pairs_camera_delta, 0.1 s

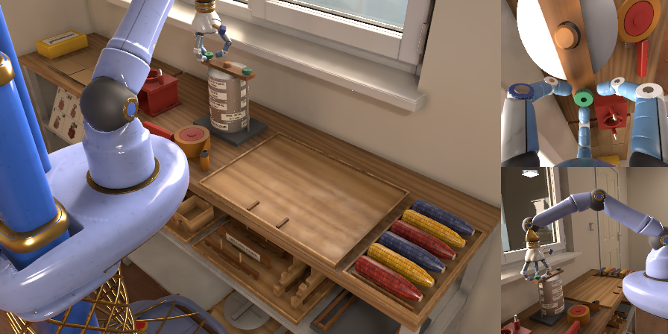R -130 -342 1525, 1 81 59, -100 6 -6, 41, tips 0 -28 132, 25 14 133, -24 14 133. Base. Camera 1591, -2 -81 -59

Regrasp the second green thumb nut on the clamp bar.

position x=+0 y=+0 z=+0 rotation rx=-0.5 ry=-23.4 rz=-17.2 grip=+1 thumb thumb_x=+0 thumb_y=+0 thumb_z=+0 index index_x=+0 index_y=+0 index_z=+0 middle middle_x=+0 middle_y=+0 middle_z=+0 | base forward=+0 left=+0 turn_left=+0.0
